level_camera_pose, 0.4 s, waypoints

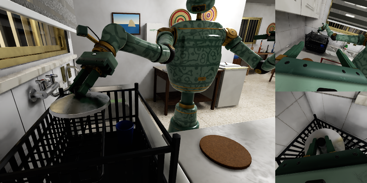R -157 113 343, -39 63 -68, -86 1 51, 27. L 595 -20 652, -94 7 -34, -34 -1 94, 110. Camera 442, 0 33 94, 100 1 0
R461528336461563432414501551027 L649495413406507466466499594110

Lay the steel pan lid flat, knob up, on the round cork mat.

R500528345477562425405500530017
